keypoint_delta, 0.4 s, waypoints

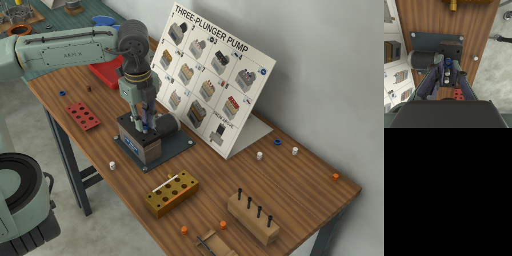R -132 704 764, 0 100 0, -74 0 -67, 18. Base. Camera 826, -1 69 72, 100 1 0

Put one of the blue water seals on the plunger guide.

R500506500498500490502500509 B500500500
